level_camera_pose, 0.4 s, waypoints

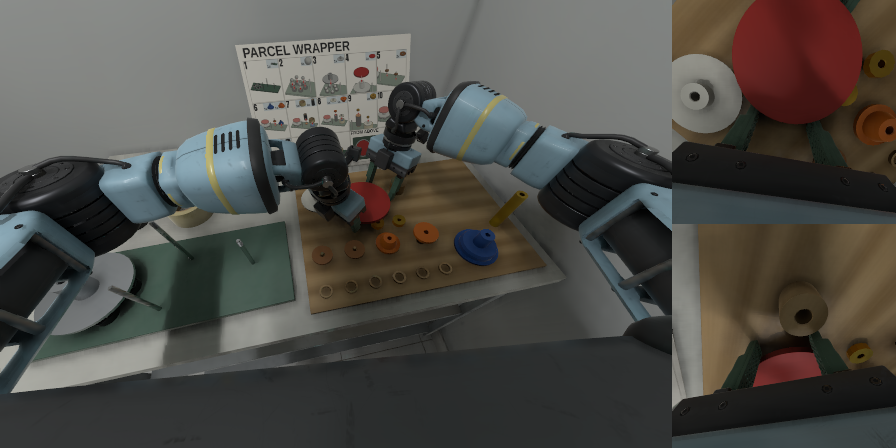R 113 417 410, -16 97 -17, 71 0 -70, 61. L 20 417 314, 20 96 20, 71 0 -70, 60. Base. Head -5 54. Camera 441, 0 81 58, 100 0 0
R528604352484597483571500430061 L505604329520596520571500430060 B500500500 E500500

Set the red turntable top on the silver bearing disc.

R527602352483597482572500430061 L505602329521596521572500430060
